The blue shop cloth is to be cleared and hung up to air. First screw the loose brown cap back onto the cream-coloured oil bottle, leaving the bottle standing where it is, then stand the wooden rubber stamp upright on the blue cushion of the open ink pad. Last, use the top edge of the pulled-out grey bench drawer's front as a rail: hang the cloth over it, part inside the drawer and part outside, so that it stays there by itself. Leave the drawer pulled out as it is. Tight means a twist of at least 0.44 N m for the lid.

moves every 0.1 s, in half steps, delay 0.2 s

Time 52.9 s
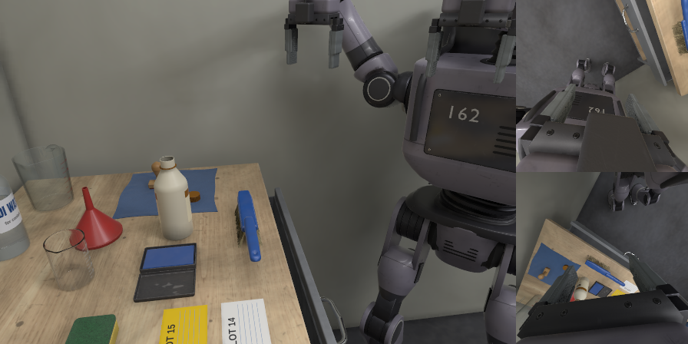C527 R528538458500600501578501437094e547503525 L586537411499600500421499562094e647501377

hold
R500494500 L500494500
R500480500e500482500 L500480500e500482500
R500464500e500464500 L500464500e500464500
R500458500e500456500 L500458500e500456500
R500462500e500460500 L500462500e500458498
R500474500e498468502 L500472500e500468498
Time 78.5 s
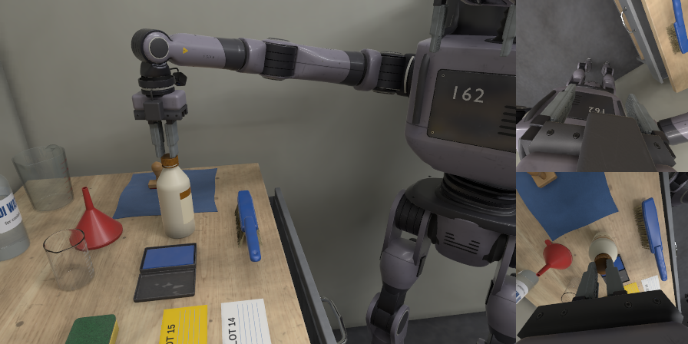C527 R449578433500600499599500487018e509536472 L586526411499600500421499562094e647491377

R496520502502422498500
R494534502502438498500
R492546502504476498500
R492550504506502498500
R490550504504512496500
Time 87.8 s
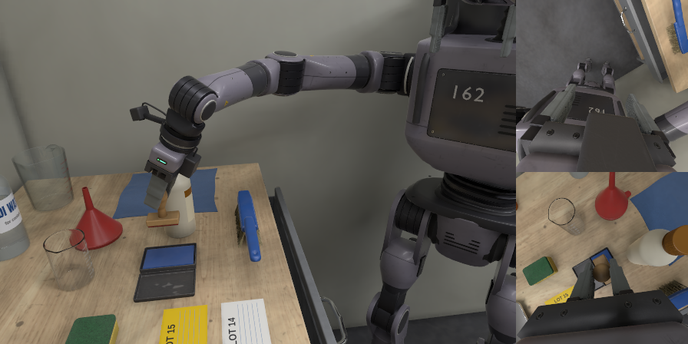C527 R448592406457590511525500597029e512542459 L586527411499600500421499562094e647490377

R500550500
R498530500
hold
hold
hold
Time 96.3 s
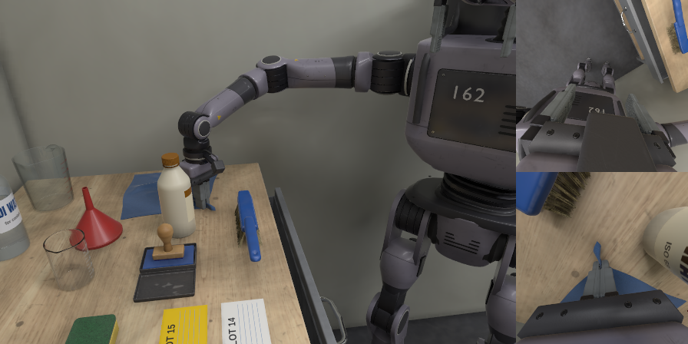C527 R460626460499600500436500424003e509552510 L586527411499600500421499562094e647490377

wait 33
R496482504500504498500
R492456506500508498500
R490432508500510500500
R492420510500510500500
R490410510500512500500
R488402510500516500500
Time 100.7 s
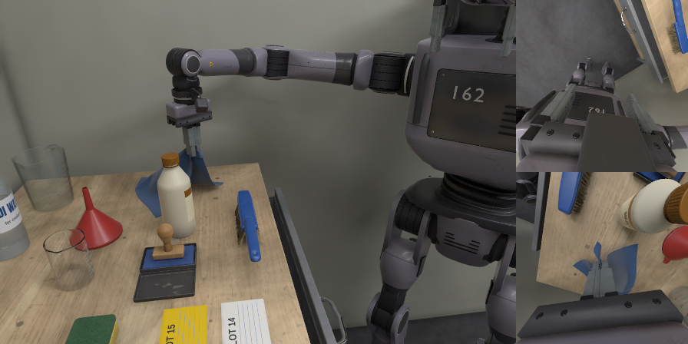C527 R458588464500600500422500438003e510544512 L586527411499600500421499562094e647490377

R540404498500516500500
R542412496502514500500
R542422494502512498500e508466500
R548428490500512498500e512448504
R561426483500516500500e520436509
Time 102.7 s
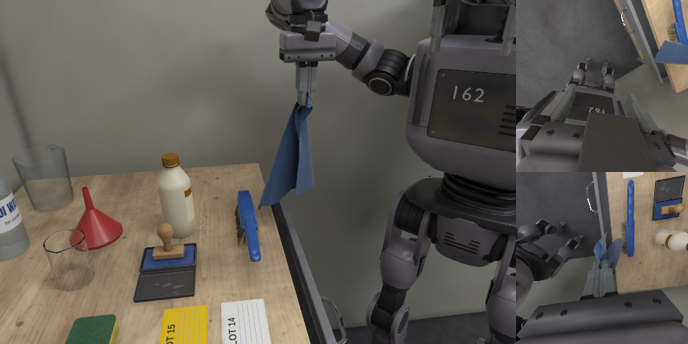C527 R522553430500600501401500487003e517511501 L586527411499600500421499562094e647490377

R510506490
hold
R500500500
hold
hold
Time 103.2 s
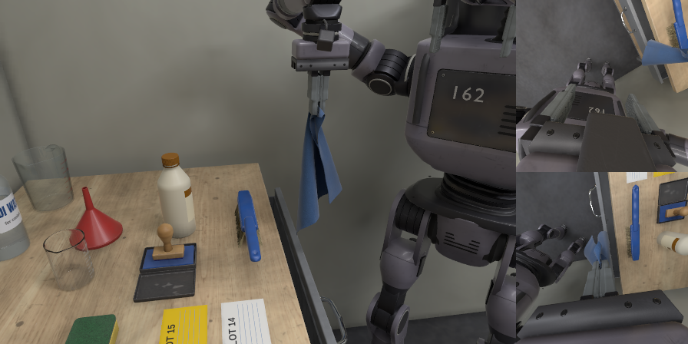C527 R526555426500600500401500489003e518509497 L586527411499600500421499562094e647490377

hold
hold
hold
hold
hold
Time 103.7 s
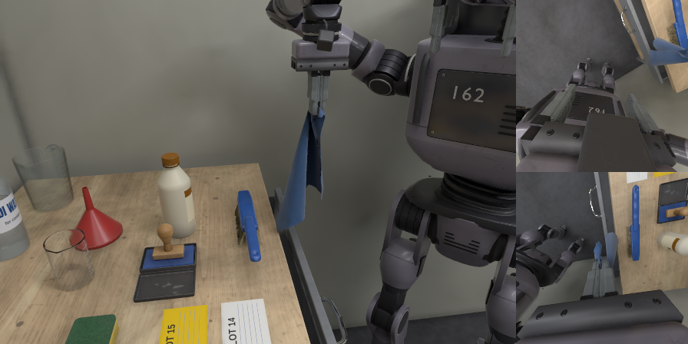C527 R526556426500600500401500489003e518509497 L586527411499600500421499562094e647490377

hold
hold
hold
hold
hold
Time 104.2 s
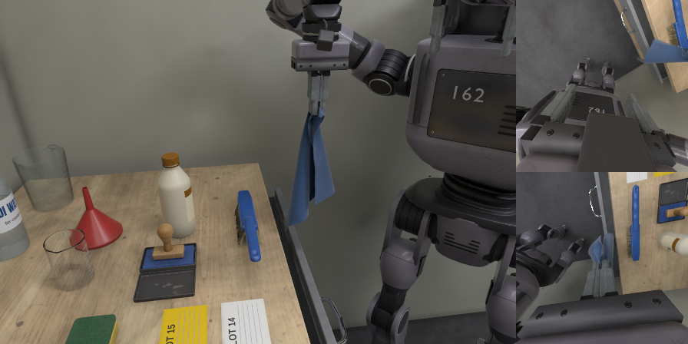C527 R526556426500600500401500489003e518509497 L586527411499600500421499562094e647490377

hold
hold
hold
hold
hold
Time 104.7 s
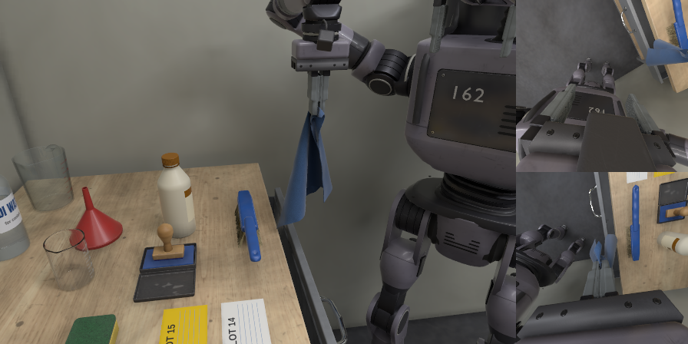C527 R526556426500600500401500489003e518509497 L586527411499600500421499562094e647490377

hold
hold
hold
hold
hold
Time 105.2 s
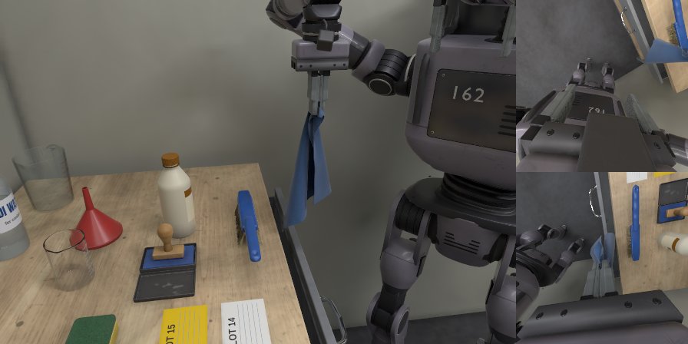C527 R526556426500600500401500489003e518509497 L586527411499600500421499562094e647490377

hold
hold
hold
hold
hold
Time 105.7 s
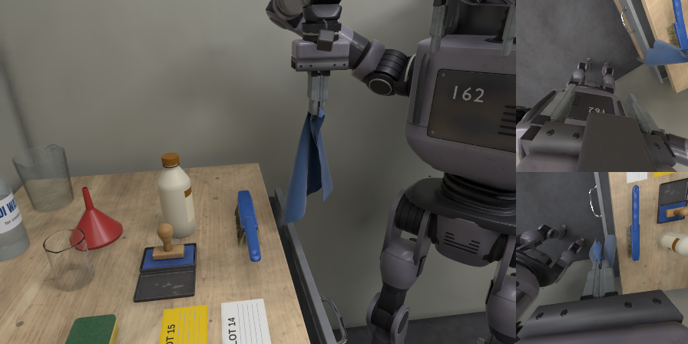C527 R526556426500600500401500489003e518509497 L586527411499600500421499562094e647490377

hold
hold
hold
hold
hold
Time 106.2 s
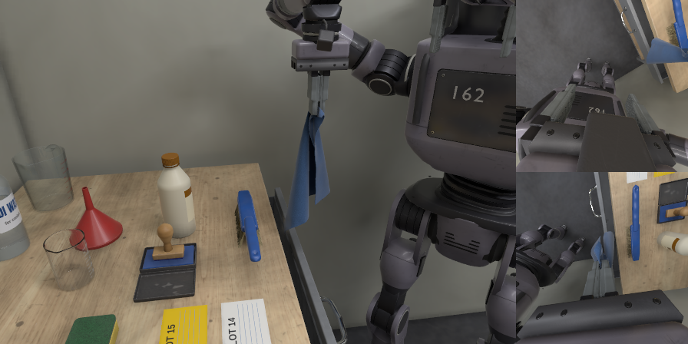C527 R526556426500600500401500489003e518509497 L586527411499600500421499562094e647490377

hold
hold
hold
hold
hold
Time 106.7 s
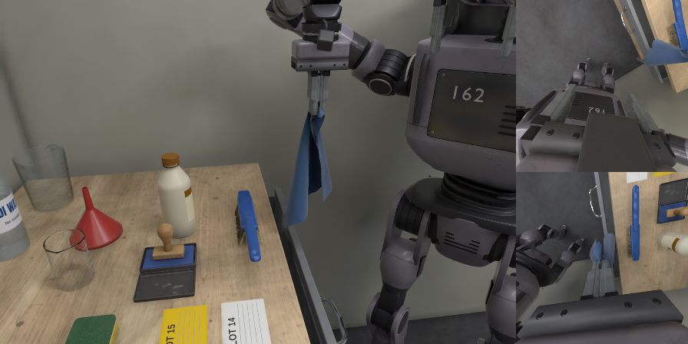C527 R526556426500600500401500489003e518509497 L586527411499600500421499562094e647490377

hold
hold
hold
hold
hold
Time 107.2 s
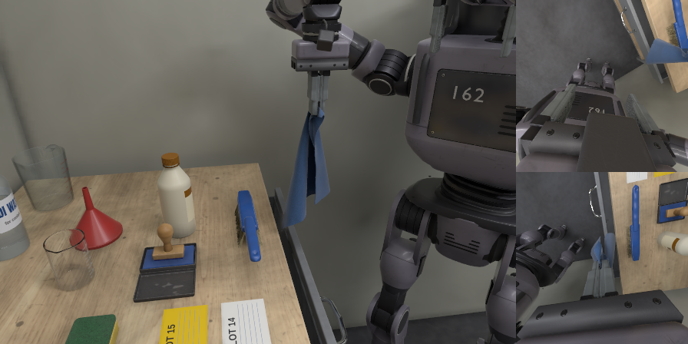C527 R526556426500600500401500489003e518509497 L586527411499600500421499562094e647490377

hold
hold
hold
hold
hold
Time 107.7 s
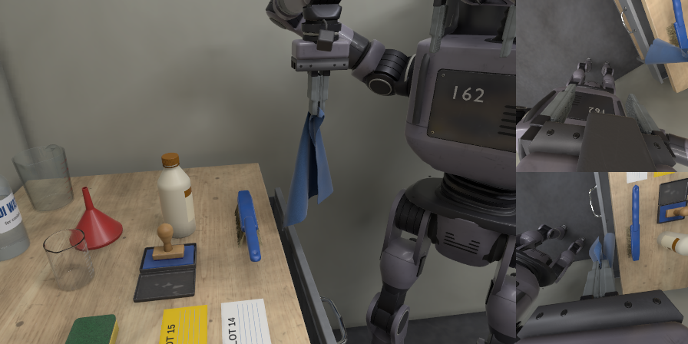C527 R526556426500600500401500489003e518509497 L586527411499600500421499562094e647490377

hold
hold
hold
hold
hold
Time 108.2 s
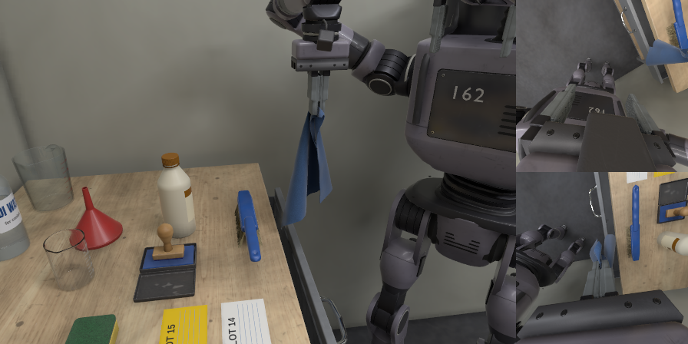C527 R526556426500600500401500489003e518509497 L586527411499600500421499562094e647490377

hold
hold
hold
hold
hold
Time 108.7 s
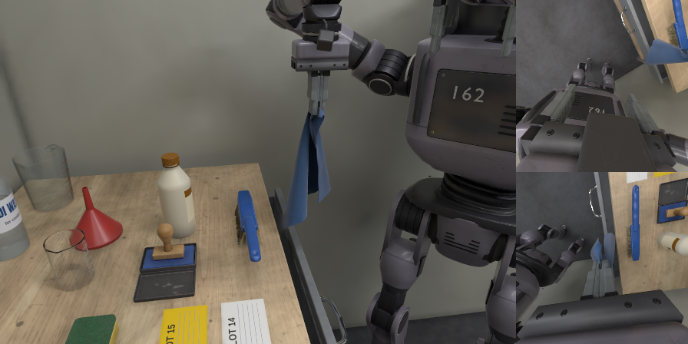C527 R526556426500600500401500489003e518509497 L586527411499600500421499562094e647490377

hold
hold
hold
R502520500
R504542500e496508502
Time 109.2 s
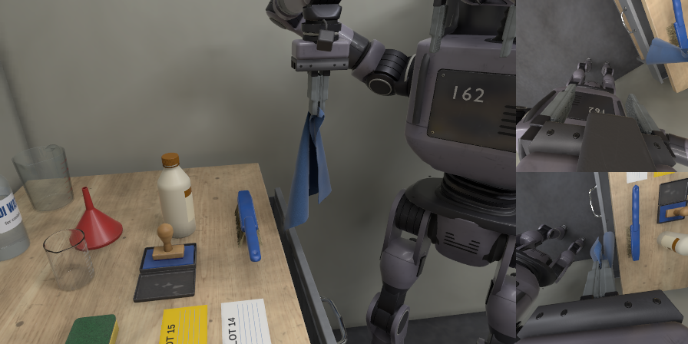C527 R526556426500600500401500489003e518509497 L586527411499600500421499562094e647490377

R504552502e494512502
R502550500e492514502
R498550500e490516500
R490548498e490516500
R474540497
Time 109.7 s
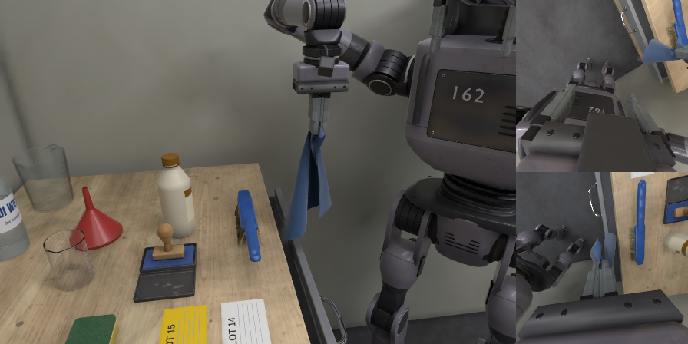C527 R527567426500600500401500489003e516512497 L586527411499600500421499562094e647491377

R458532496
R452526494
R450524494
R450522496
R450522496500500500500e488528496
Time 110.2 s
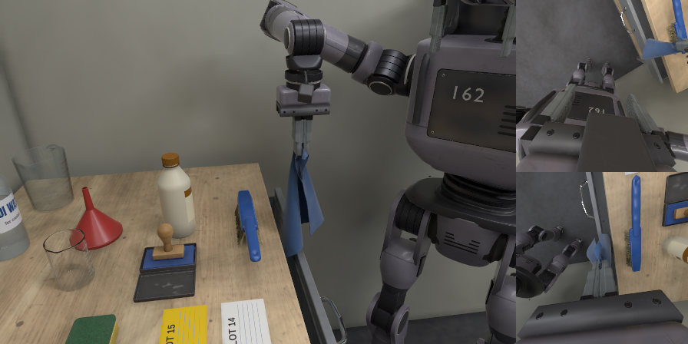C527 R518576425500600500401500489003e513517497 L586527411499600500421499562094e647490377

R452522494
R452526494
R458530496
R468538495
R482544497
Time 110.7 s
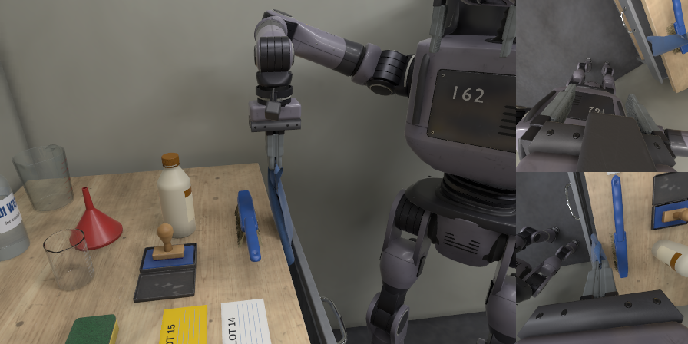C527 R505583424500600500401500489003e511523495 L586527411499600500421499562094e647491377

R494548500
R508548502
R518546501e492528502
R528542503
R532538503
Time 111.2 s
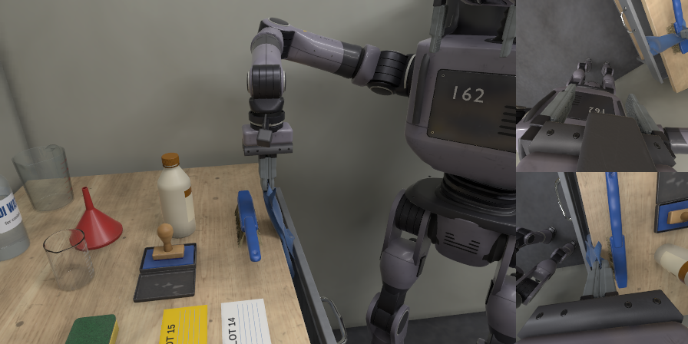C527 R503595424500600500401500489003e509527494 L586527411499600500421499562094e647491377

R534534503
R532530503
R518518503
R506506502
R500500500
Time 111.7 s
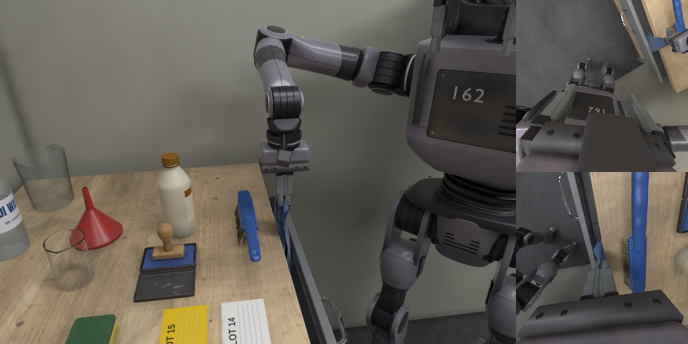C527 R511605425500600500401500489003e508532494 L586527411499600500421499562094e647491377

hold
hold
hold
hold
hold
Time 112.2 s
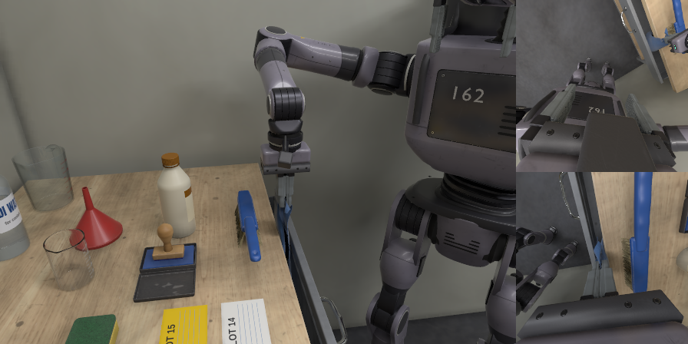C527 R511605425500600500401500489003e508532494 L586527411499600500421499562094e647491377

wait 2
R526508503
R552516506
R566520507
R568522507498500502500
R568524507498500506500
R566526505498500508500
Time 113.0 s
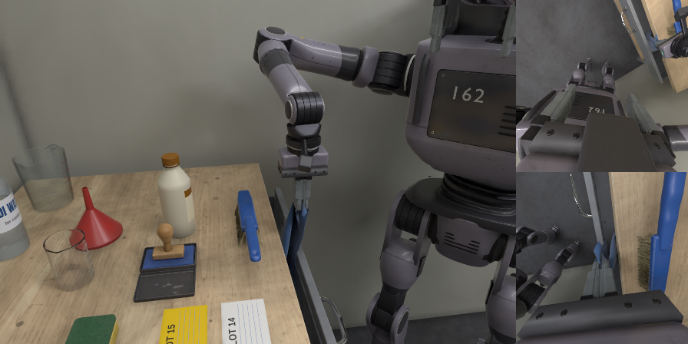C527 R522608426499600500401499489003e508532493 L586527411499600500421499562094e647491377

R564530505500500508500e500492460
R562534505500500508500e502494450
R556542506498500510500e502504446
R548550506496500512500e505518438
R540558504498500512500e500542444
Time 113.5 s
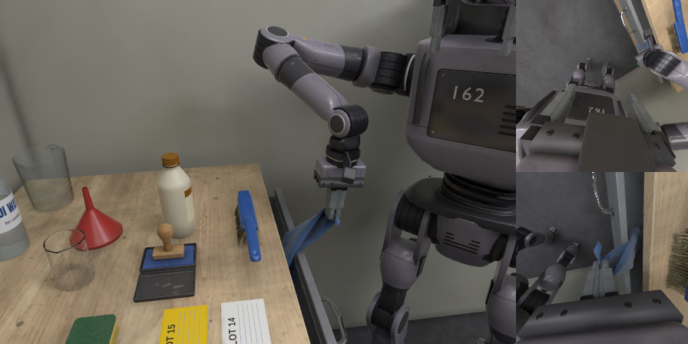C527 R539616427491600499401491489003e508531484 L586527411499600500421499562094e647490377

R532562501499500514500e502556442
R526566501497500514500e509550438
R520568501497500514500e516552439
R512568500499500514500e512570457 Le498502500
R502570500499500516500e511574470
